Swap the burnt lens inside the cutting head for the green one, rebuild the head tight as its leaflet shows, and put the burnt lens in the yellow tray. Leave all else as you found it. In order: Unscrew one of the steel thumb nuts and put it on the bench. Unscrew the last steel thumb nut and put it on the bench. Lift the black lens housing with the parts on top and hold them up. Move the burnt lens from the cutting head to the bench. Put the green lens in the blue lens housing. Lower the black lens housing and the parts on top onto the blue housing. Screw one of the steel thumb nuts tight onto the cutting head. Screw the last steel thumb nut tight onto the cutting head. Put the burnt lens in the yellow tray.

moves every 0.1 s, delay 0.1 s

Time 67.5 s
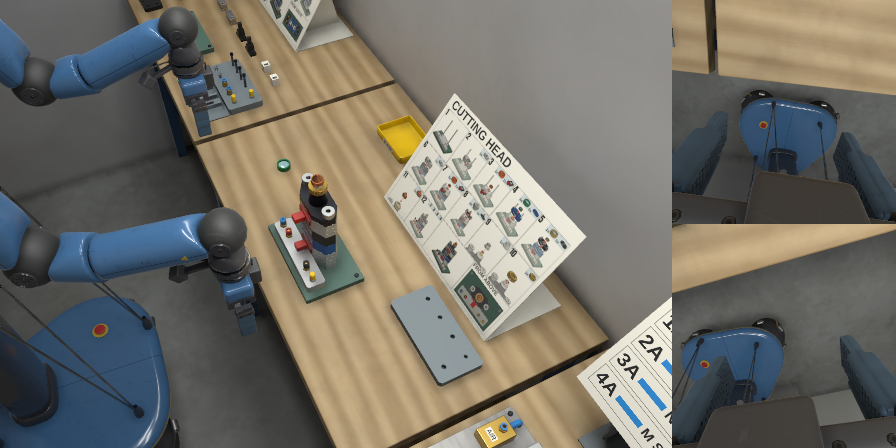C552 R457745393500600500536500407094e379700391 L425730505500600500536500407094e350696496

hold
R502500495
R505500487
R509500478
R512500469
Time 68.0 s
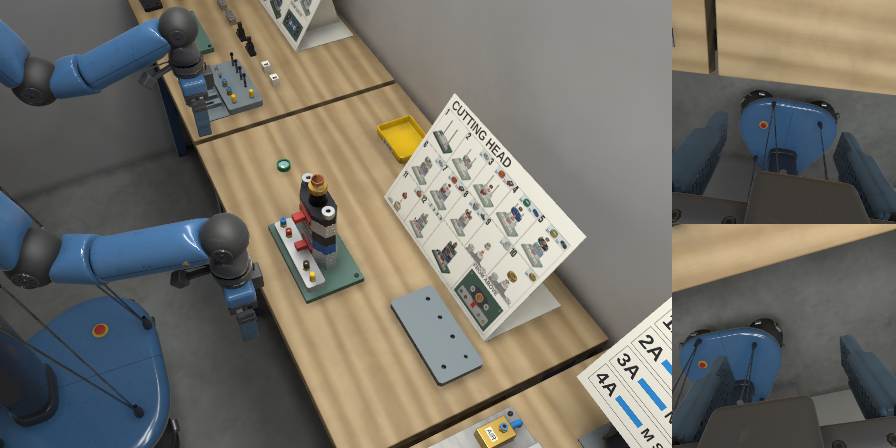C552 R460745388500600500536500407094e381700390 L425730505500600500536500407094e350696496

R512499469
R509499475
R505500485
hold
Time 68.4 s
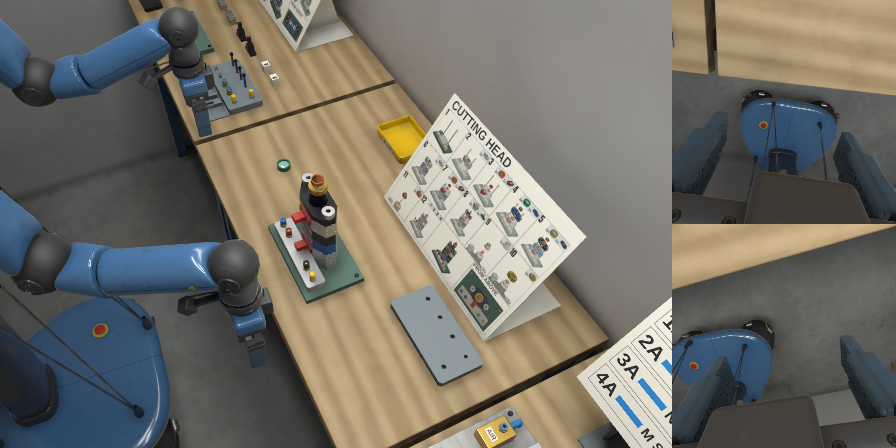C552 R464745377500600500536500407094e385698386 L426730505500600500536500407094e350696496

hold
hold
hold
B500499501
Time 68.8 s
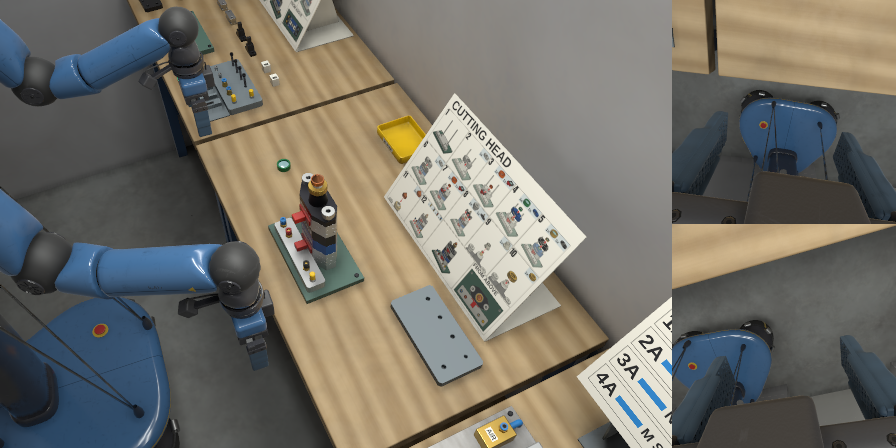C552 R464745377500600500536500407094e385698386 L425730505500600500536500407094e350696496

B502494505
B505484513
B508473523
B511463531
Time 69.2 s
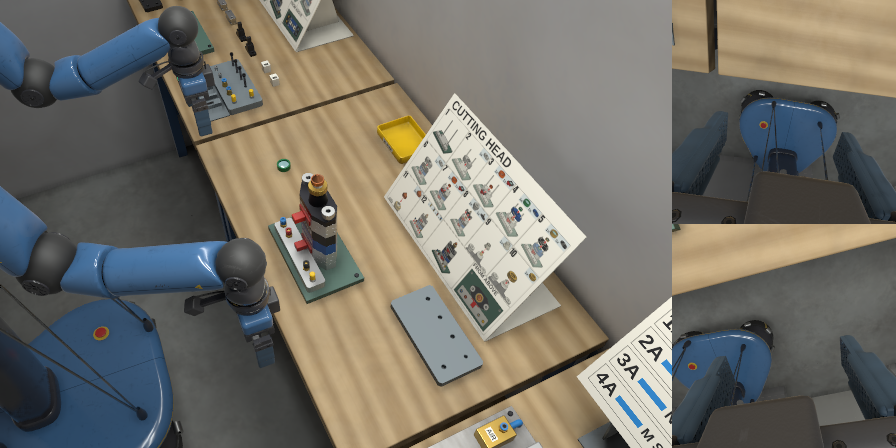C552 R469744379500600500540500408094e391698384 L426730505500600500540500408094e352696492

B513455537
B516448543
B518443548
B519440552
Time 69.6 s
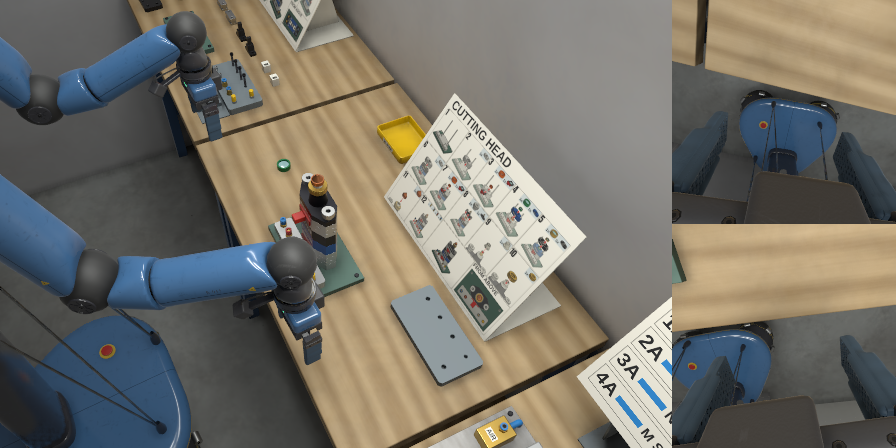C552 R491745380500600500552500414094e413698376 L432730500500600500552500414094e359696478

B520440553
L500500501 B520439552
B519441550
B517445547
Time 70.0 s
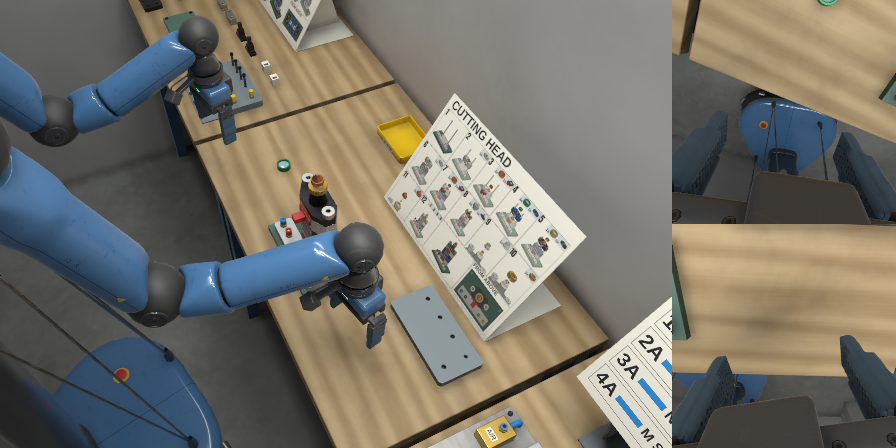C552 R516745389500600500565500424094e439698372 L438730497500600500565500424094e370696463

B515451542
B513458536
B510467529
B507477520
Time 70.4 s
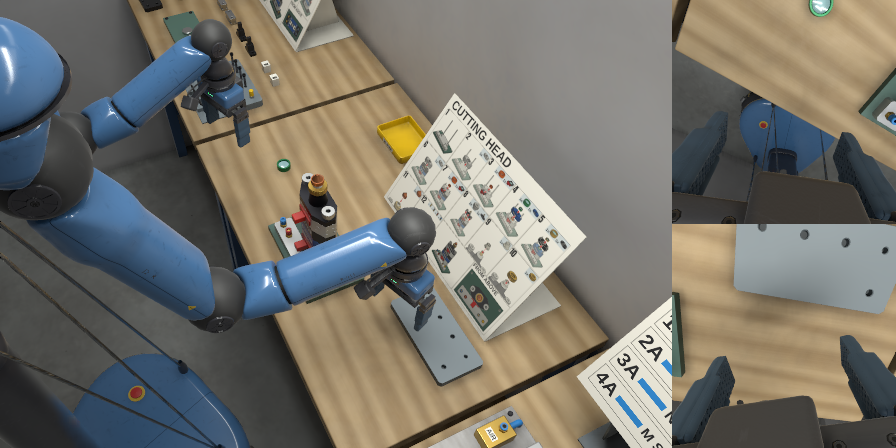C552 R533746396499600500573500432094e458698371 L443730495500600500573501432094e379696454

B503488511
hold
R497497500
hold
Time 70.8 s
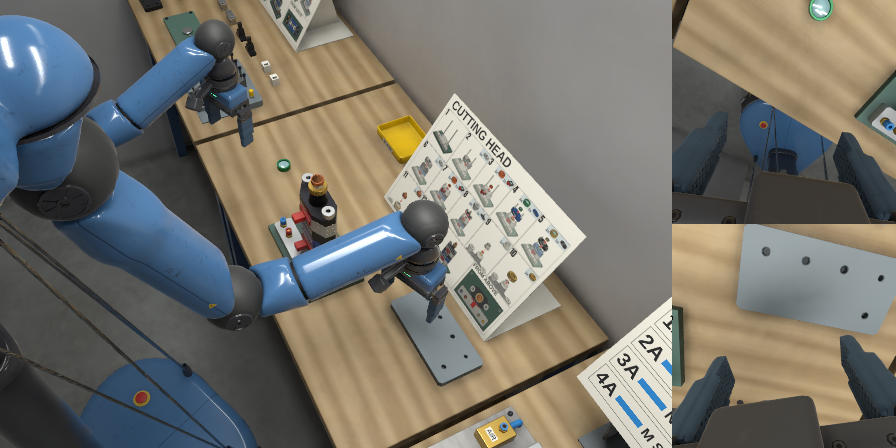C552 R535745398500600500574500433094e461698371 L443730495500600500574500433094e380696453

hold
hold
hold
hold
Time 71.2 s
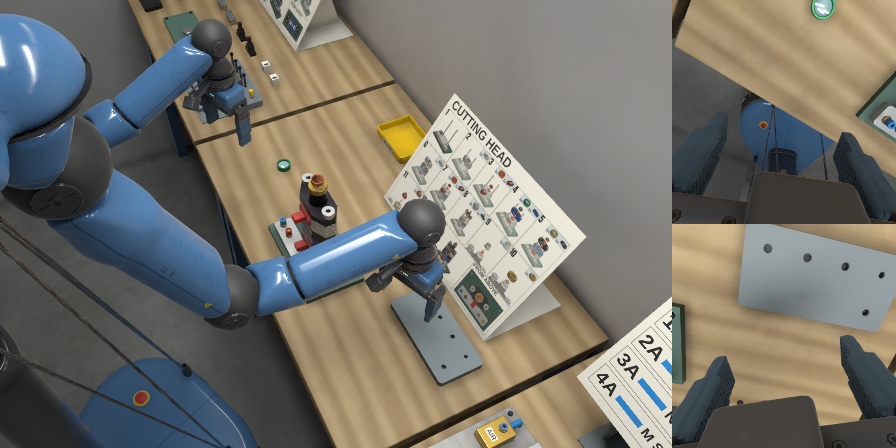C552 R535745398500600500574500433094e461698371 L443730495500600500574500433094e380696453

hold
hold
L505497495502507499497
L513494488504514498492
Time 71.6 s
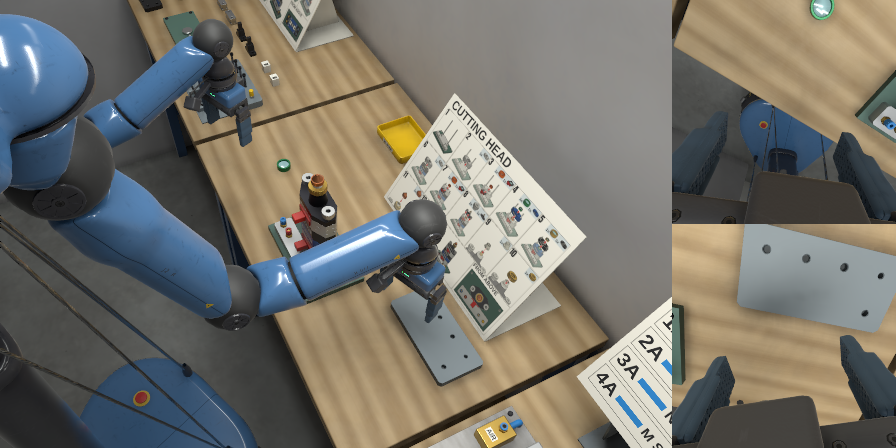C552 R535745398500600500574500433094e461698371 L444729494501600501571501430094e380696452

L521491481505521498500
L526488475506527497486
L529486472506530496500
L529486471505530496495
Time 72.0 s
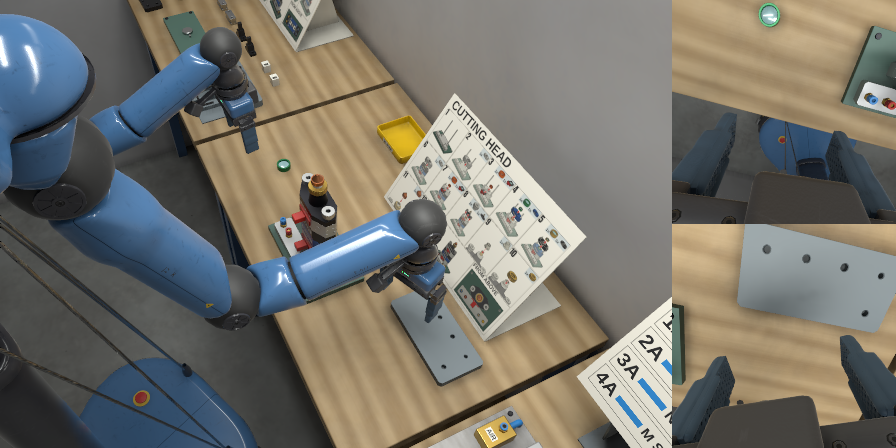C552 R535745398500600500574500433094e461698371 L455725484507599509540505408080e383696448

L529485471504530496500
L528484470504530496494
L529483469503530497500
L530482468503530498495
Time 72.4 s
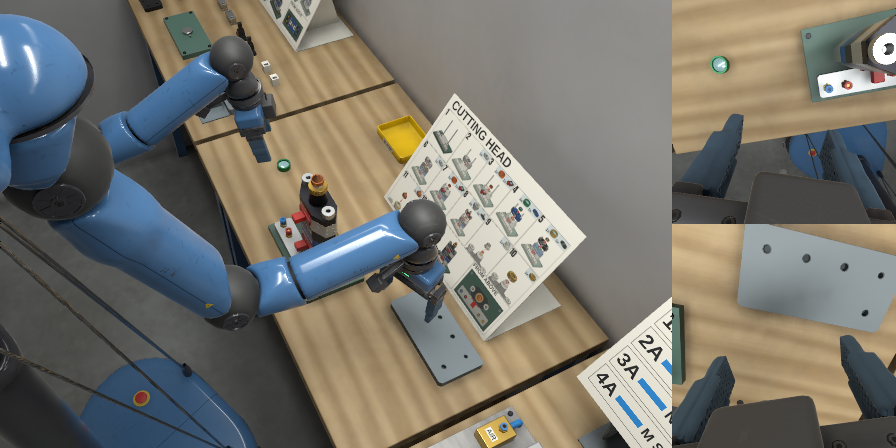C552 R535745398500600500574500433094e461698371 L468717471517598509494510401069e389694444

L530482468503530499500
L530481467503531499494
L529482467503531499500
L528484468503531500494
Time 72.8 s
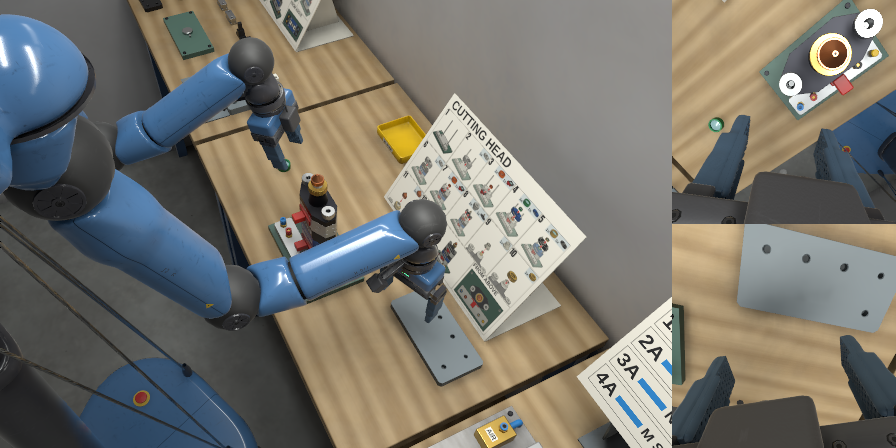C552 R535745398500600500574500433094e461698371 L481710456521598505450515415058e399689441

L525489470502530501500
L522494472501530502495
L520500475502531503500
L518506479502530504494
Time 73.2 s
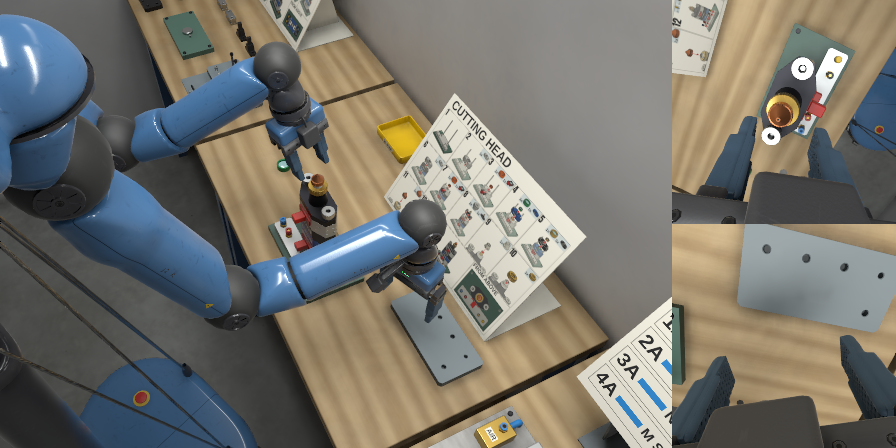C552 R535745398500600500574500433094e461698371 L492707444518598499416515448047e409682438

L515512482502530505500
L512517484502530505494
L509522488503529506500
L507525491504528507497
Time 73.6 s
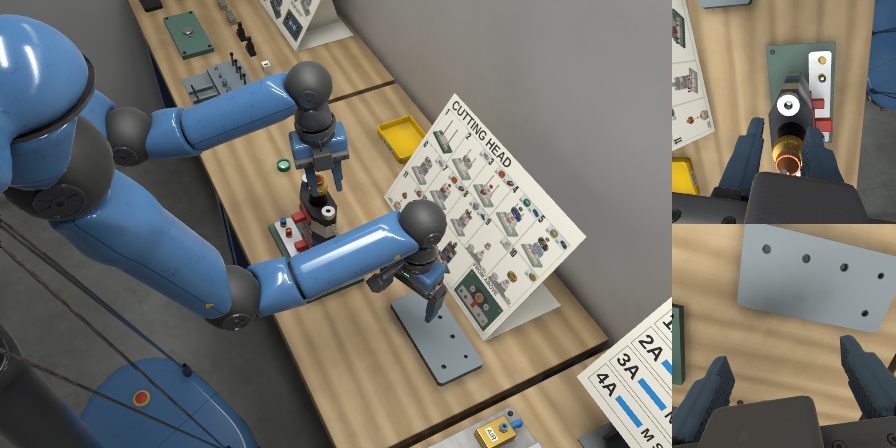C552 R535745398500600500574500433094e461698371 L498715437508600496401508492035e416675435

L505523493504523506500
L503518496503516504500
L501509498502509502500
hold
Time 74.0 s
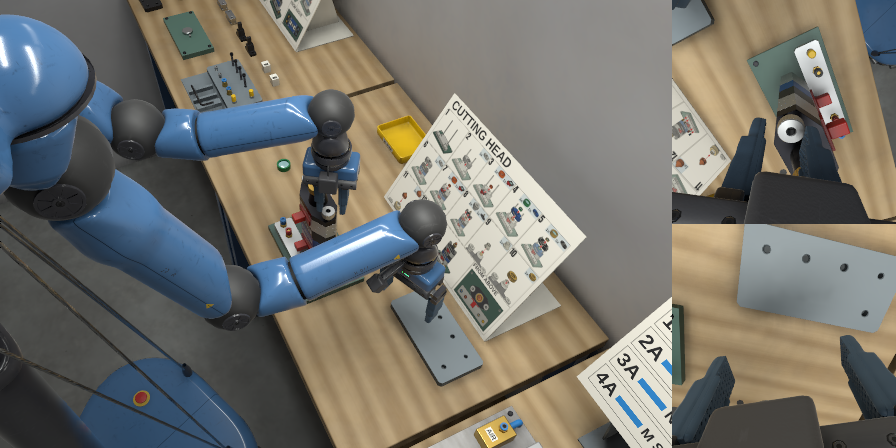C552 R535745398500600500574500433094e461698371 L499723435500600500402500518032e420670433

hold
hold
L496504502
L493509504
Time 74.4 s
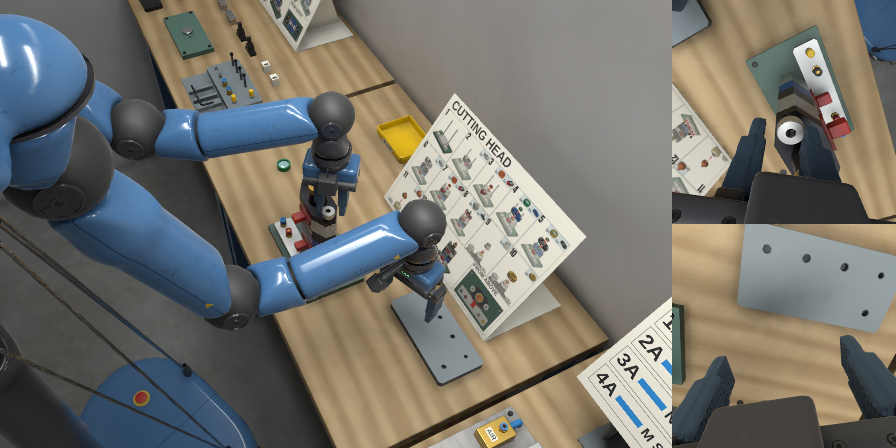C552 R535745398500600500574500433094e461698371 L499723435500600500402500518032e419671433

L495512503
L498513501
L500509500
L500502500
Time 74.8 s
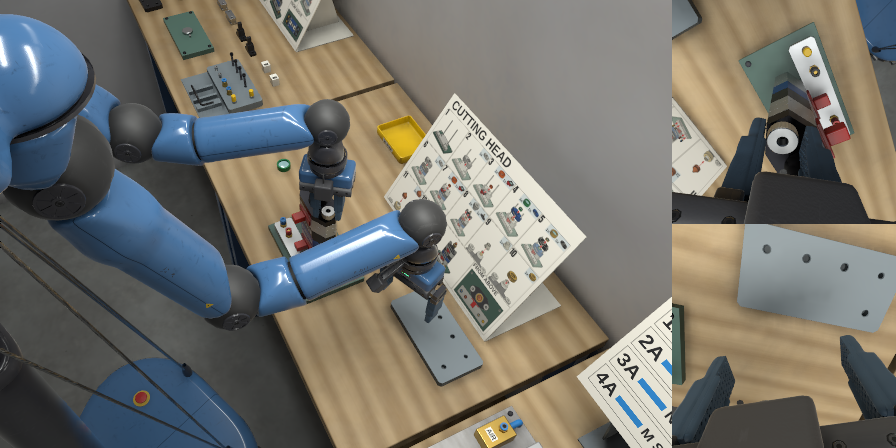C552 R535745398500600500574500433094e461698371 L497728436500600500402500518032e418673434

hold
L499500500500499500468
hold
hold
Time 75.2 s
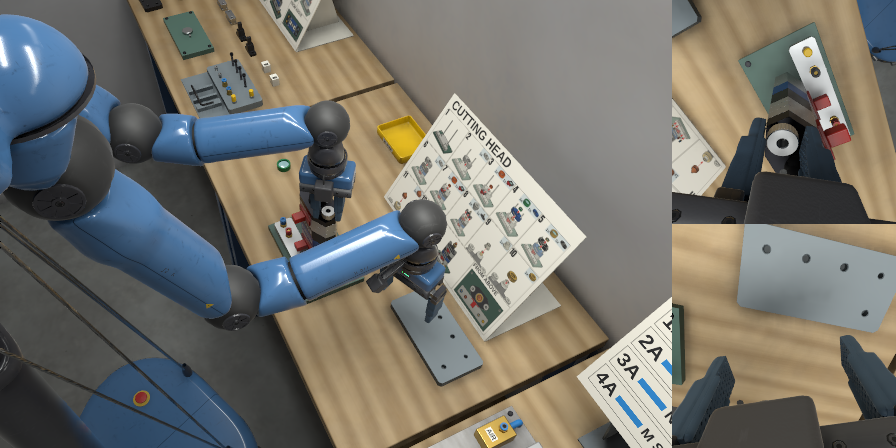C552 R535745398500600500574500433094e461698371 L497728436500600500402500518027e418673434

L500499500
L499499500500497500500
L499499500500477500500
L500499500500456500500
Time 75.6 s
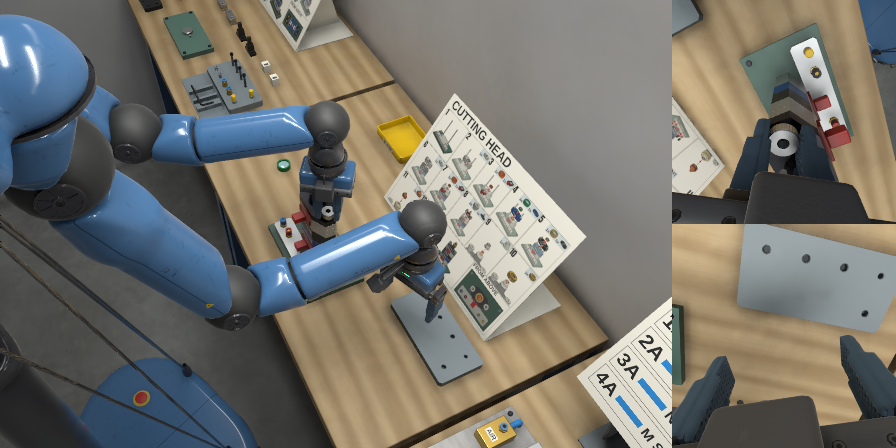C552 R535745398500600500574500433094e461698371 L497728436500600500400500503025e418673434

L499499500500447500500
L499499500500450500514
L499499500500469500503
L499499501
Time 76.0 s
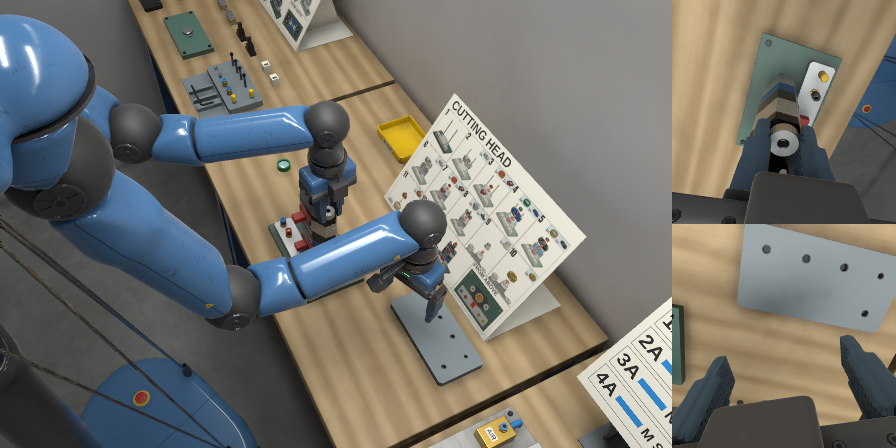C552 R535745398500600500574500433094e461698371 L497728436500600500420500440025e417673434

L498499507500504500500
L498500510500511500500
L506500495500513500500
L514499480501513500500
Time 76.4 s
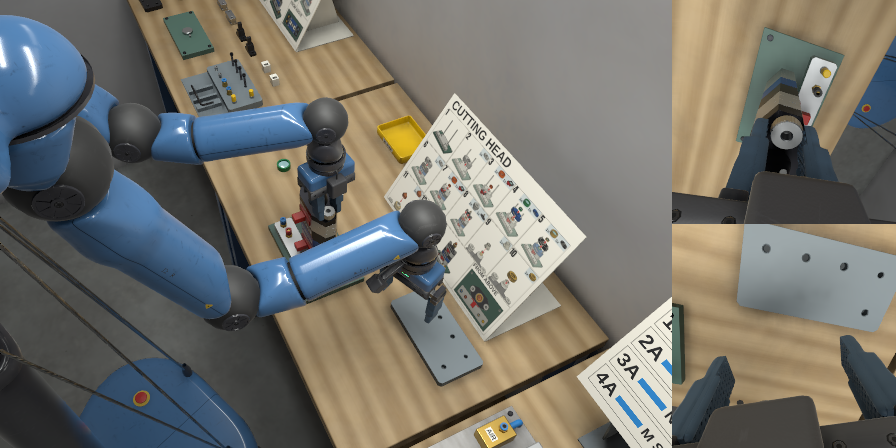C552 R535745398500600500574500433094e461698371 L497728437500600500413500450028e418672434

L510499481501509499500
L499499492500503499500
L488499510
L483500524
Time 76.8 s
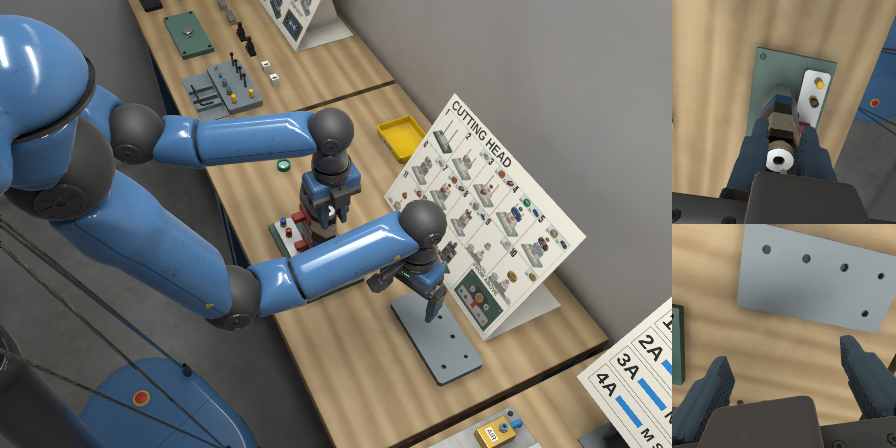C552 R535745398500600500574500433094e461698371 L498728433501600500410501457029e418673433

L489501521
L499500509
L510500490
L516499475
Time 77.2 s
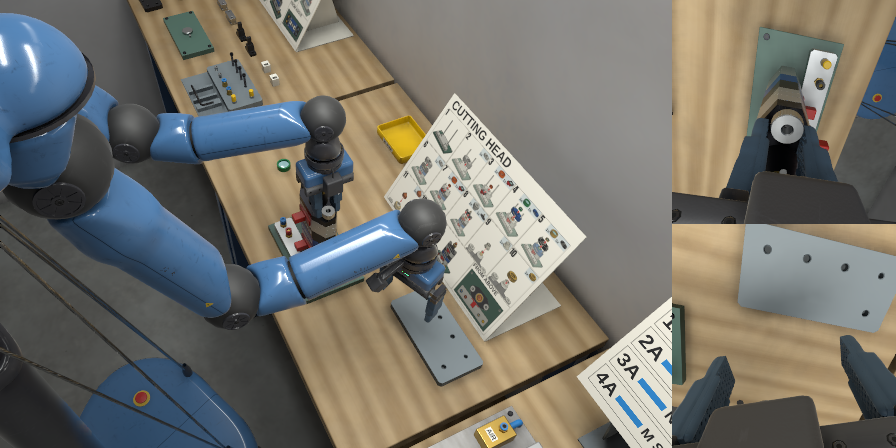C552 R534745399500600500574500433094e461698371 L497728437500600500410500457028e418672434

L510499478
L499499491
L488500511
L483500526
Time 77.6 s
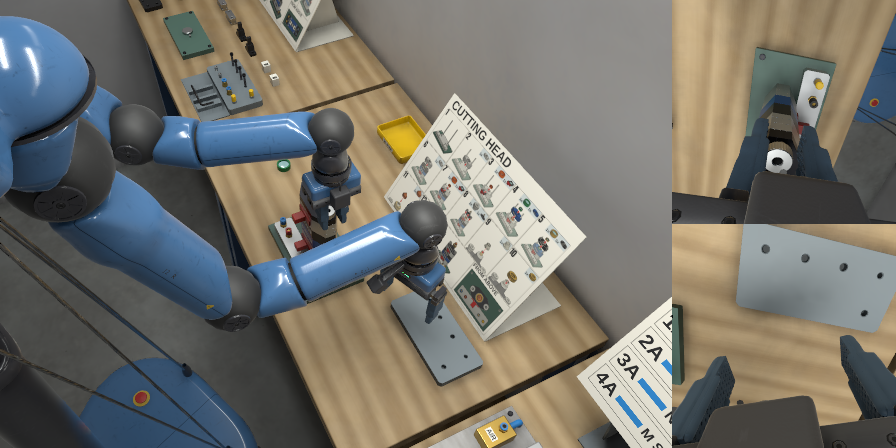C552 R536745397500600500574500433094e461698371 L498728433501600501410501457029e417673432

L489500523
L500500508
L511499488
L516499474
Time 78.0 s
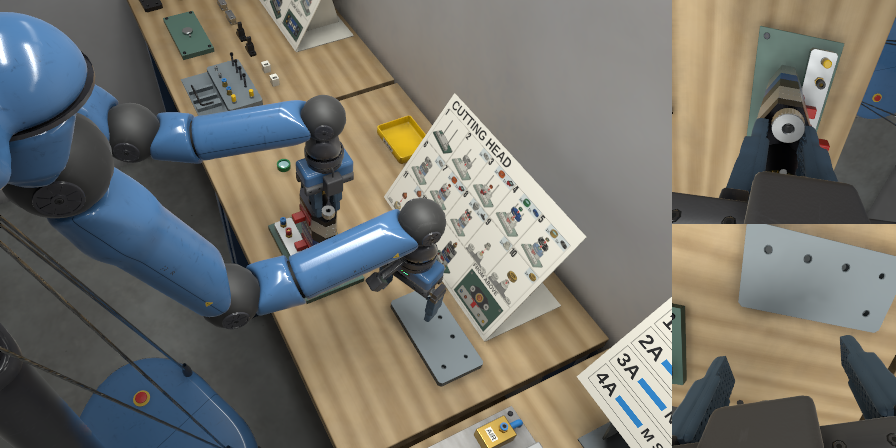C552 R534745399500600500574500433094e461698371 L497728437500600500410500457028e418672434

L510498478
L499499492
L488500512
L482500526
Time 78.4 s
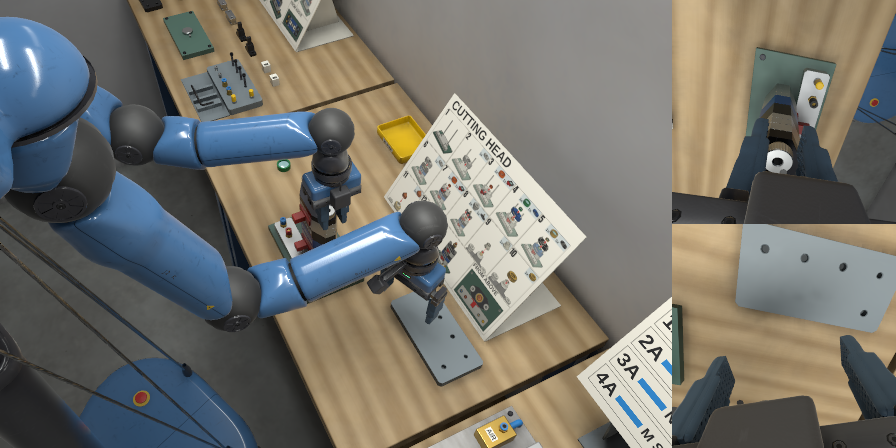C552 R536745397500600500574500433094e461698371 L498728433501600501410501457028e418673433

L489500522
L500500508
L512500489
L518499474
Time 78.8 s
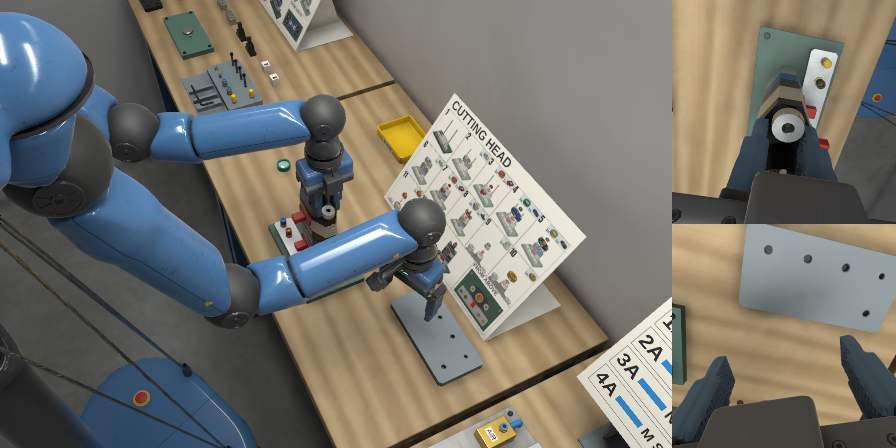C552 R534745399500600500574500433094e461698371 L497728438500600500410500457029e418672434

L512499477
L500499491
L488500511
L482500525
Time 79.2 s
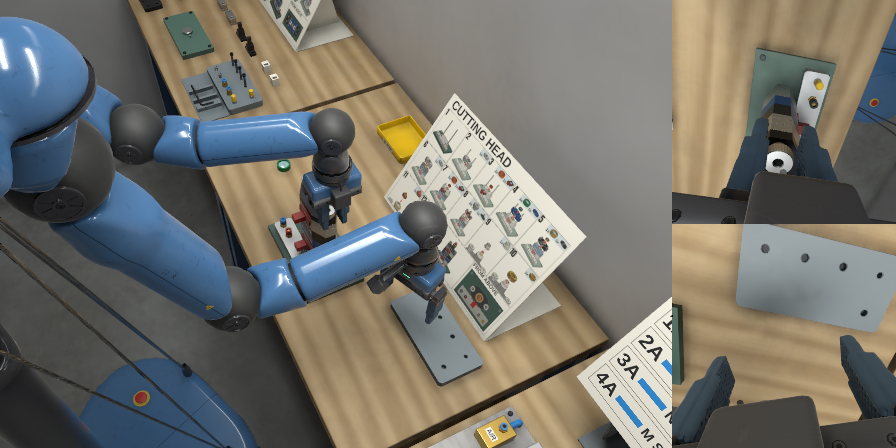C552 R536745397500600500574500433094e461698371 L498728433501600501410501457029e418673432

L489500522
L500499509
L511499488
L517499473
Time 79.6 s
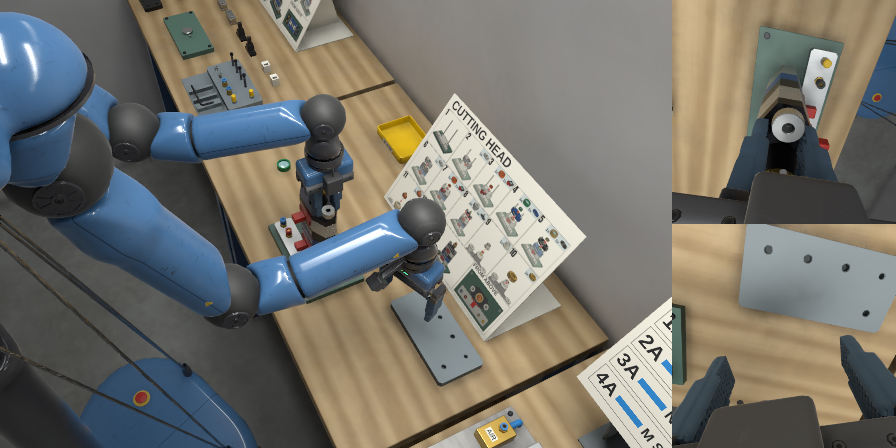C552 R534745399500600500574500433094e461698371 L497728437500600500410500457028e418672434

L511499477
L499499491
L488500511
L483499526
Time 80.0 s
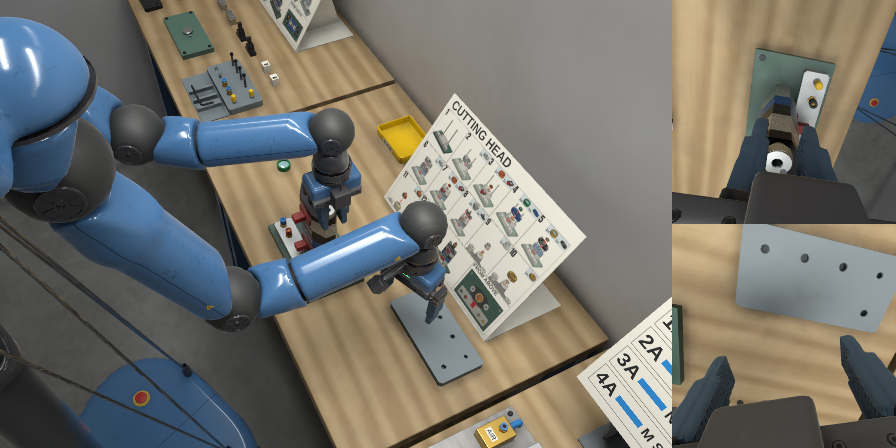C552 R536745397500600500574500433094e461698371 L498728433501600501410501457028e418673432

L489500523
L500500509
L512499489
L516499476
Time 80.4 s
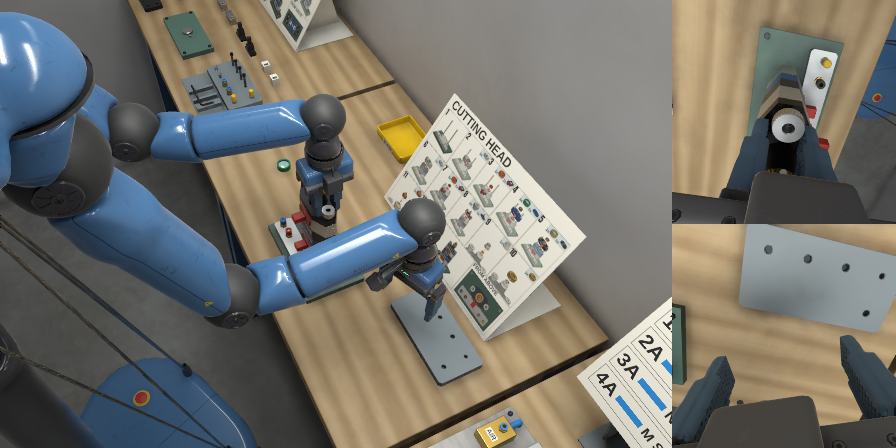C552 R534745399500600500574500433094e461698371 L497728437500600500410500457029e418672434

L508499487
L496499505
L493500510
hold
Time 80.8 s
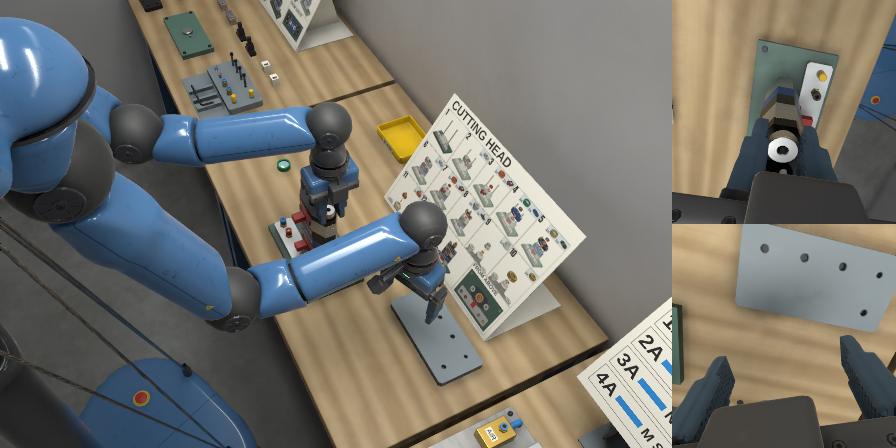C552 R535745398500600500574500433094e461698371 L498728435500600500410501457028e418673434

hold
hold
hold
hold
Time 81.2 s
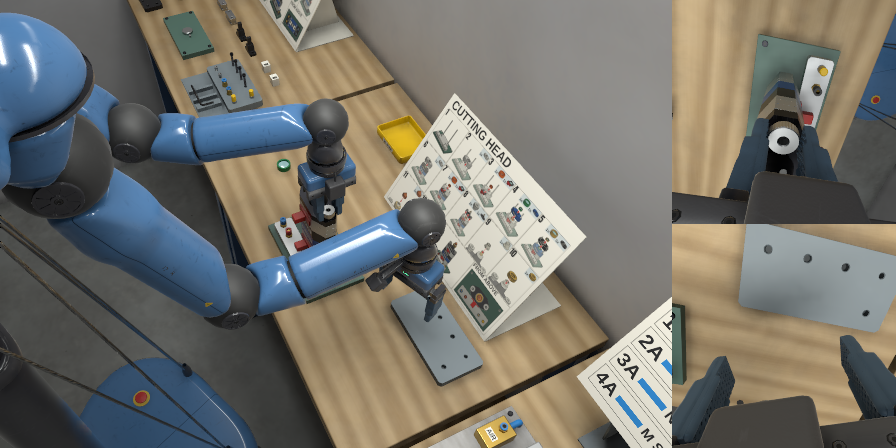C552 R535745398500600500574500433094e461698371 L497727436501600500410501457028e417673434

L501500499
L502500499
L501500499
hold
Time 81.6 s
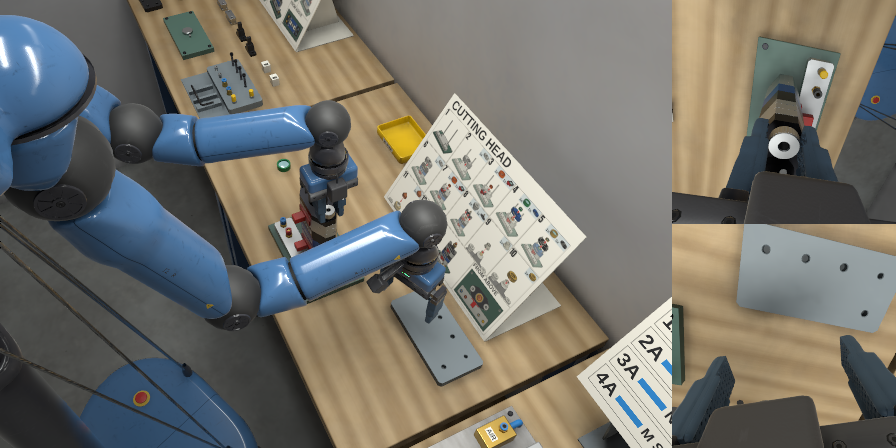C552 R535745398500600500574500433094e461698371 L498728435500600500410500457028e418672433

hold
hold
L498499507
L498499511
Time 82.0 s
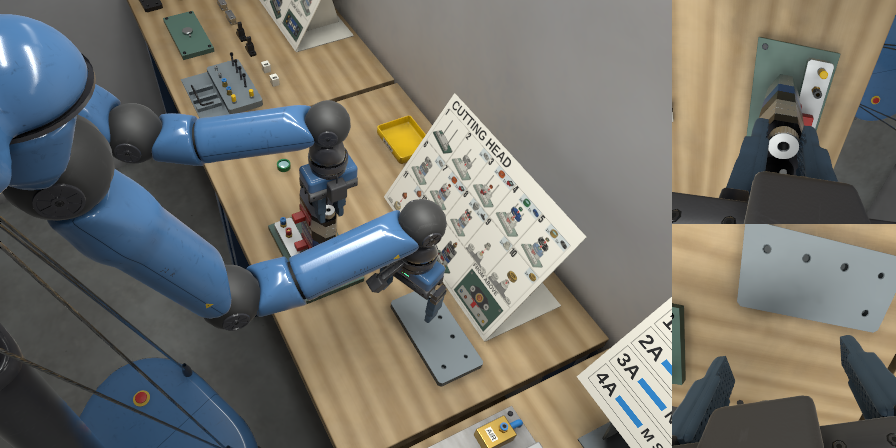C552 R535745398500600500574500433094e461698371 L497728436500600500410500457028e418673434

L506499497
L514498480
L510498480
L500498492
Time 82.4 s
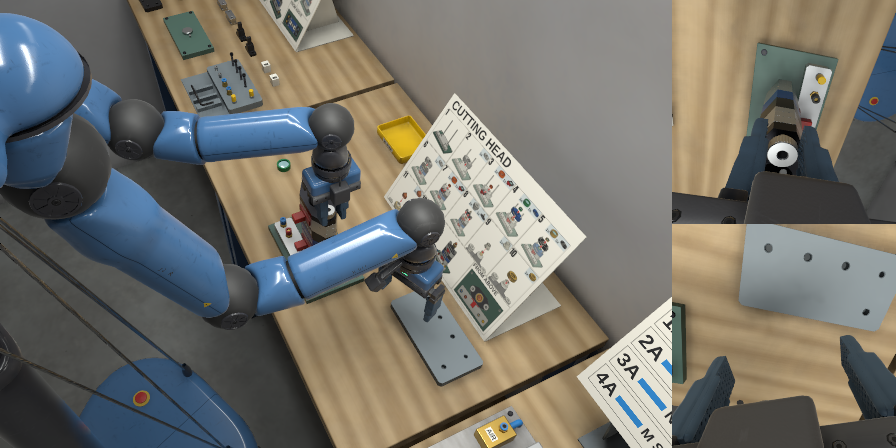C552 R534745398500600500574500433094e461698371 L500727432500600500410500457028e420669432

L488500509
L483499523
L489499521
L499500509
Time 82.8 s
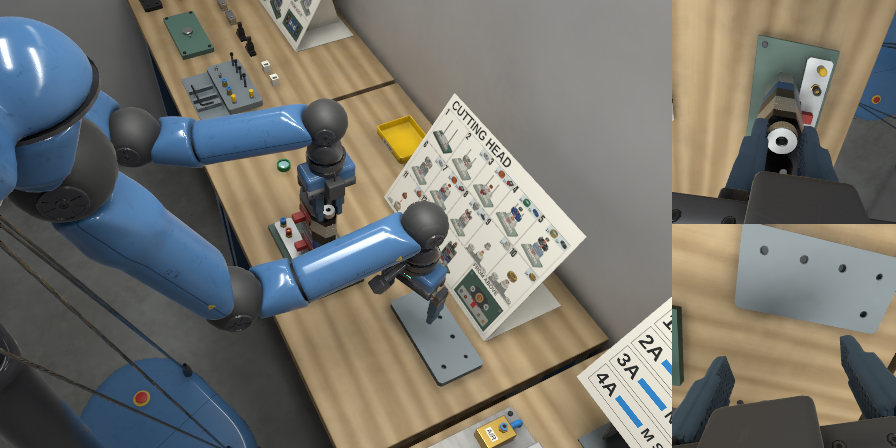C552 R536745398500600500574500433094e461698371 L496727438501600500410501457028e416675435

L510500490
L516499476
L510499478
L499500491
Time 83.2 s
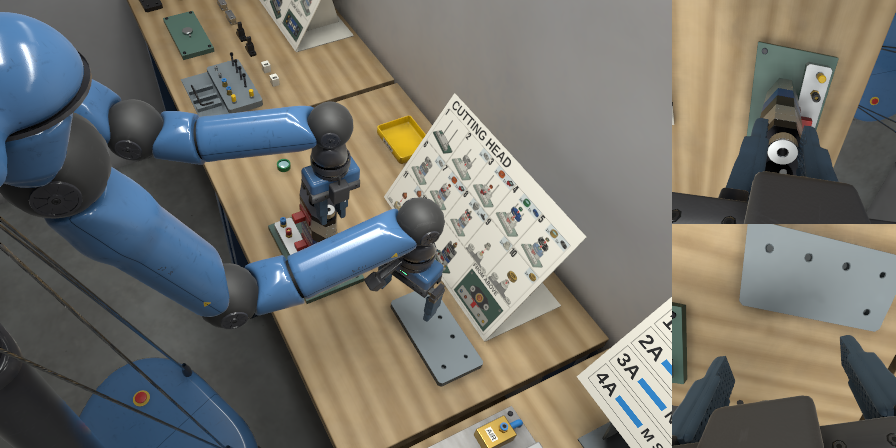C552 R535745398500600500574500433094e461698371 L500727432500600500410501457028e420670432

L488501510
L483500525
L488500523
L499500509
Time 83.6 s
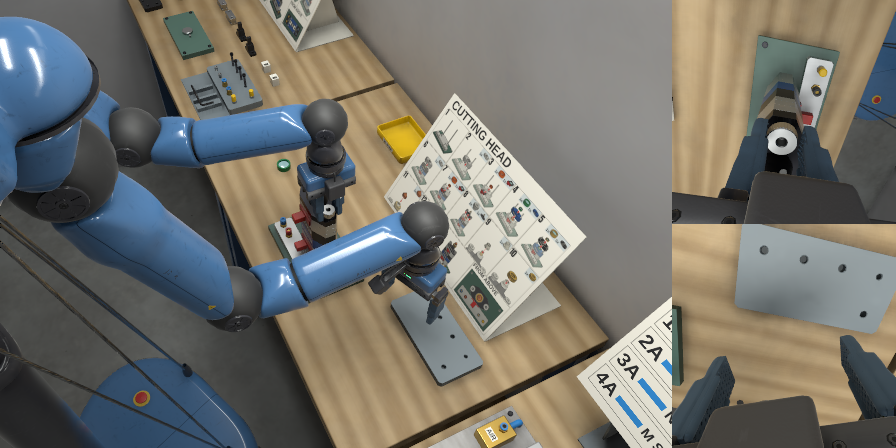C552 R535745398500600500574500433094e461698371 L496727438501600500410501457028e416675435

L511500489
L517499475
L510499478
L499499491
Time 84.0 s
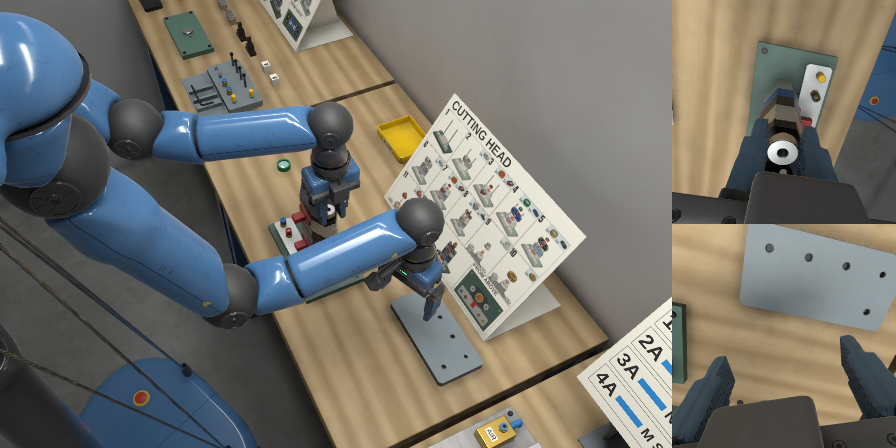C552 R535745398500600500574500433094e461698371 L500727432500600500410501457028e420670432

L488500511
L483499526
L488499522
L500500508
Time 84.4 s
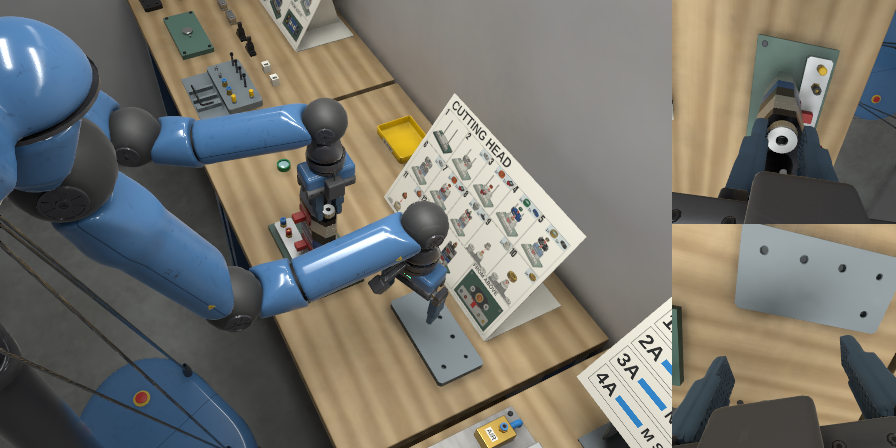C552 R535745398500600500574500433094e461698371 L496727438501600500410501457028e416675435

L511500489
L517499475
L511499477
L500499490
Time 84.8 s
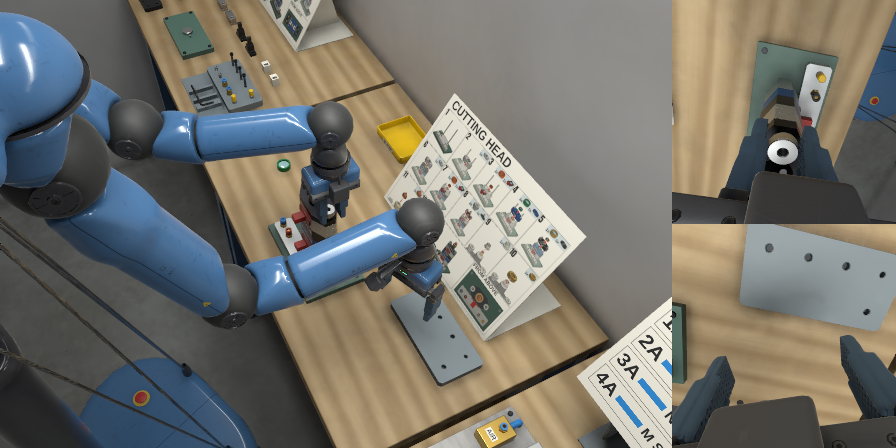C552 R535745398500600500574500433094e461698371 L500727432501600500410501457028e420670432

L488501511
L482500526
L489500522
L501500508
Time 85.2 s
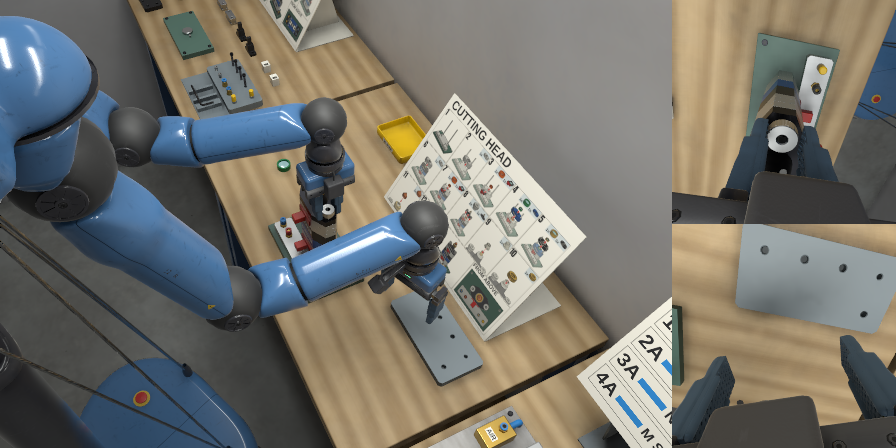C552 R535745398500600500574500433094e461698371 L496727438501600500410501457028e416675435

L512500488
L517499473
L509499478
L498499493
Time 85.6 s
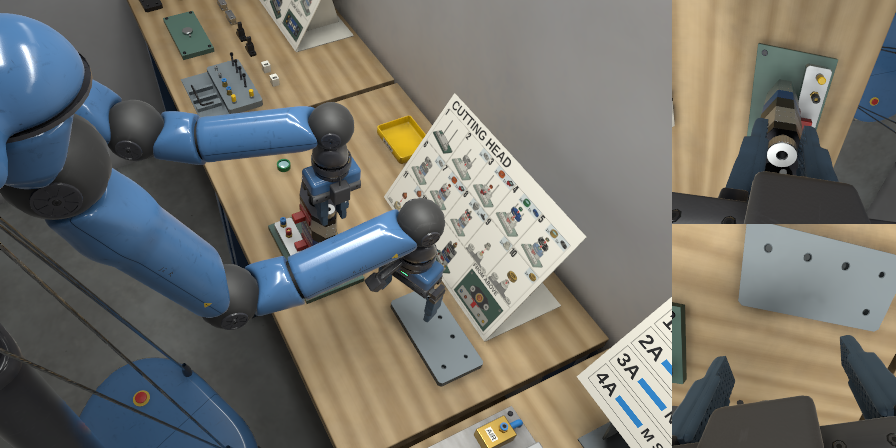C552 R535745398500600500574500433094e461698371 L500727431500600500410501457028e420670432

L487500512
L482500526
L489500521
L501501507
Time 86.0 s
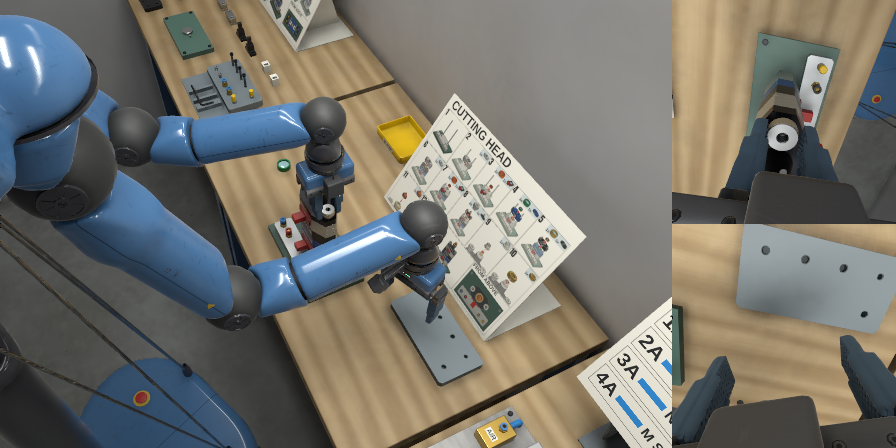C552 R535745398500600500574500433094e461698371 L496727439501600500410501457028e416675435

L512500487
L517499475
L507499487
L494499507
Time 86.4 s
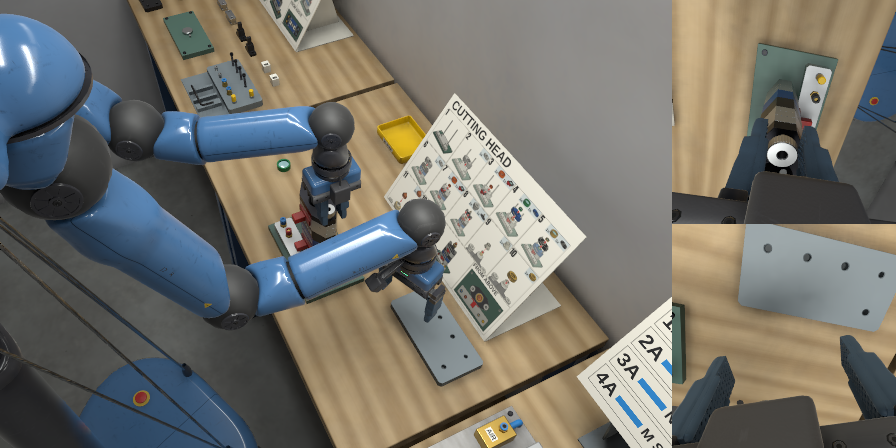C552 R535745398500600500574500433094e461698371 L500727432500600500410500457028e420670432

L491500511
L495500506
hold
L500500499500500500472
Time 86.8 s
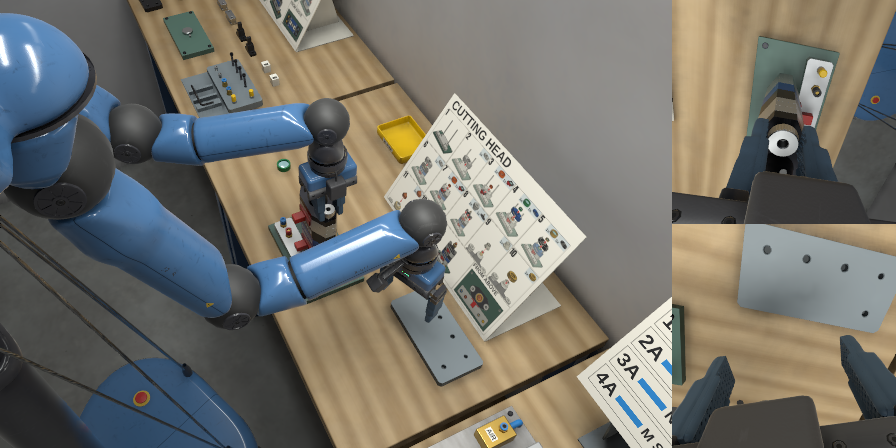C552 R535745399500600500574500433094e461698371 L497727436501600500410501457028e418673434

hold
hold
hold
hold
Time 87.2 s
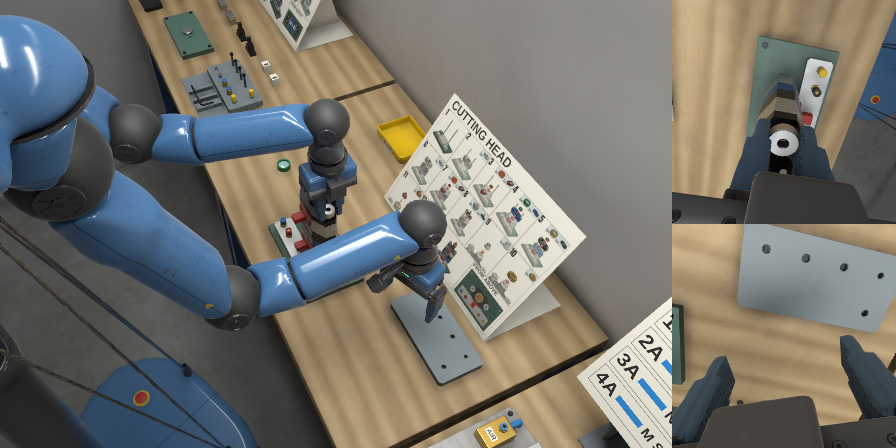C552 R535745398500600500574500433094e461698371 L498727436500600500410501457024e418673434

L500497499
L500495499
hold
hold
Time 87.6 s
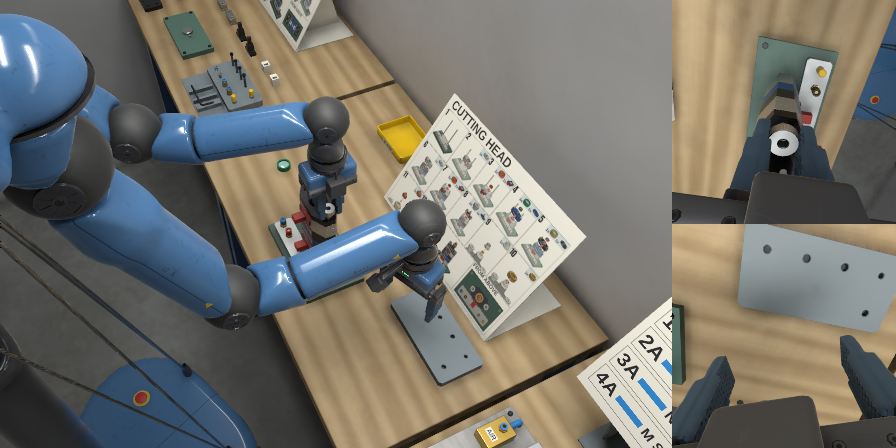C552 R535745398500600500574500433094e461698371 L498726435501600500410501457024e418673433

hold
hold
L499499501
hold
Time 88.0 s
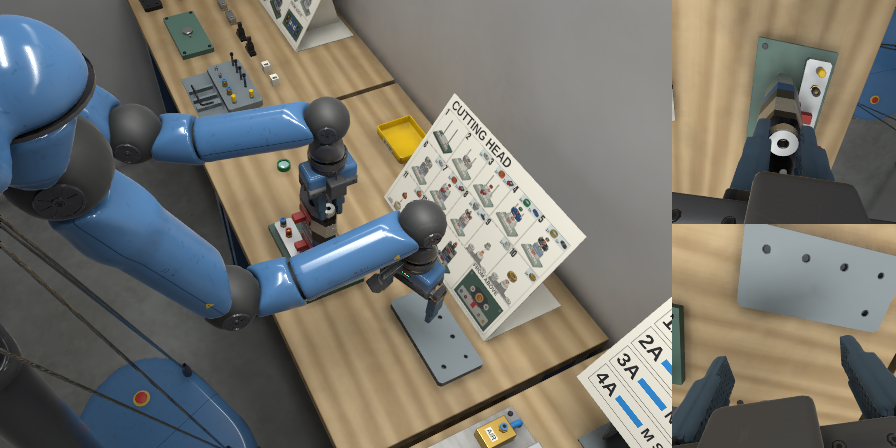C552 R535745398500600500574500433094e461698371 L498725435501600500410501457024e418673433

L499497499
L497493498
L490491496499500499500
L478491492497501498500
